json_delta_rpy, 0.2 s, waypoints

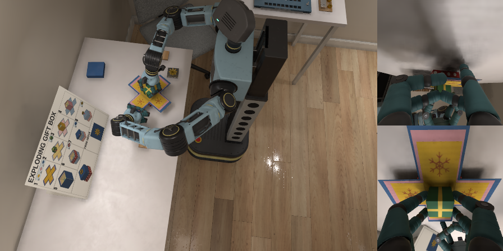R 421 109 867, 16 22 -96, -82 57 0, 39, tips 19 -27 131, 19 28 130, -19 27 131, -19 -28 130. L 446 212 837, -21 -68 -70, 95 -30 0, 28, tips 18 46 139, 19 1 101, -19 -6 106, -19 7 106. Base. Camera 171 764 2118, 2 -37 -93, -99 -12 2

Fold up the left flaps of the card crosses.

{"right": {"position": {"x": 0.1, "y": 0.2, "z": -1.8}, "rotation": {"roll": -0.1, "pitch": 0.0, "yaw": 0.0}, "grip": 0.22, "thumb": {"thumb_x": 0.0, "thumb_y": 8.0, "thumb_z": -1.9}, "index": {"index_x": 0.0, "index_y": -12.9, "index_z": -3.4}, "middle": {"middle_x": 0.0, "middle_y": -12.0, "middle_z": -2.3}, "ring": {"ring_x": 0.0, "ring_y": 13.0, "ring_z": -3.4}}, "left": {"position": {"x": -3.3, "y": -2.3, "z": 11.4}, "rotation": {"roll": 0.1, "pitch": 0.0, "yaw": 0.0}, "thumb": {"thumb_x": 0.0, "thumb_y": -0.3, "thumb_z": 0.3}, "index": {"index_x": 0.0, "index_y": -0.6, "index_z": 0.8}, "middle": {"middle_x": 0.0, "middle_y": 1.8, "middle_z": -1.0}, "ring": {"ring_x": 0.0, "ring_y": -1.6, "ring_z": -0.9}}, "base": {"forward": 0.7, "left": -0.5, "turn_left": 0.0}}
